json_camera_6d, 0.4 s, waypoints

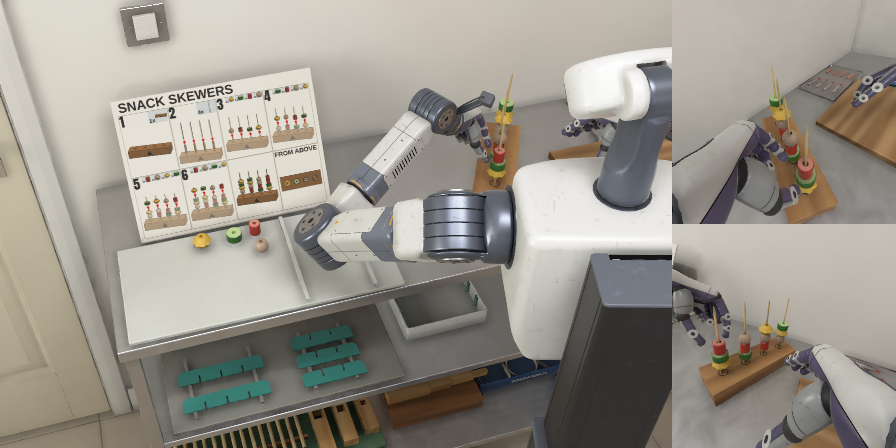R 512 -154 1747, -47 65 60, -30 -75 59, 96, tips 15 -12 123, 21 106 124, 4 106 125, -13 107 122, -28 104 102. L 318 -158 1775, 50 69 52, -21 69 -69, 19, tips 15 -23 125, 15 -71 125, 6 -43 74, -10 -41 65, -22 -40 58. Base. Camera 1261, -1 -72 -69
{"right": {"position": [0.512, -0.154, 1.747], "rotation": [-0.829, -0.097, -0.551, -0.301, -0.753, 0.585], "gripper": 0.096, "thumb": [0.015, -0.012, 0.123], "index": [0.021, 0.106, 0.124], "middle": [0.004, 0.106, 0.125], "ring": [-0.013, 0.107, 0.122], "little": [-0.028, 0.104, 0.102]}, "left": {"position": [0.318, -0.158, 1.775], "rotation": [0.837, -0.238, -0.492, -0.214, 0.687, -0.695], "gripper": 0.019, "thumb": [0.015, -0.023, 0.125], "index": [0.015, -0.071, 0.125], "middle": [0.006, -0.043, 0.074], "ring": [-0.010, -0.041, 0.065], "little": [-0.022, -0.040, 0.058]}, "base": [0.000, 0.000, 0.000]}

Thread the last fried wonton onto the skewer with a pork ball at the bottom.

{"right": {"position": [0.512, -0.154, 1.747], "rotation": [-0.829, -0.097, -0.551, -0.301, -0.753, 0.585], "gripper": 0.096, "thumb": [0.015, -0.012, 0.123], "index": [0.021, 0.106, 0.124], "middle": [0.004, 0.106, 0.125], "ring": [-0.013, 0.107, 0.122], "little": [-0.028, 0.104, 0.102]}, "left": {"position": [0.278, -0.167, 1.764], "rotation": [0.837, -0.238, -0.493, -0.214, 0.686, -0.695], "gripper": 0.020, "thumb": [0.015, -0.022, 0.125], "index": [0.015, -0.070, 0.125], "middle": [0.006, -0.043, 0.074], "ring": [-0.010, -0.040, 0.066], "little": [-0.021, -0.039, 0.060]}, "base": [0.000, 0.000, 0.000]}
